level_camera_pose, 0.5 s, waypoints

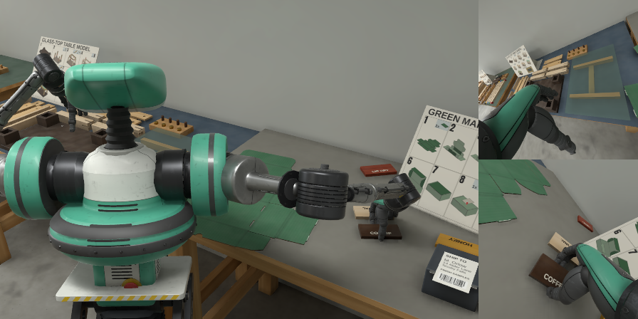R 371 814 1076, 0 100 1, 3 -1 100, 49, tips 14 13 124, 24 77 125, 6 77 125, -10 43 56, -22 41 51. L -498 578 1325, 0 100 0, 0 0 -100, 96, tips 15 12 123, 21 -106 124, 4 -106 125, -13 -107 122, -28 -104 102. Base. Camera 1629, -1 48 88, 100 2 0
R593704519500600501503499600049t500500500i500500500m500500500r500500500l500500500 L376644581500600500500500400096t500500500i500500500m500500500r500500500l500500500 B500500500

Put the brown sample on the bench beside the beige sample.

R593704519500600501503499600060t500493500i501507500m500507500r500500501l501499501
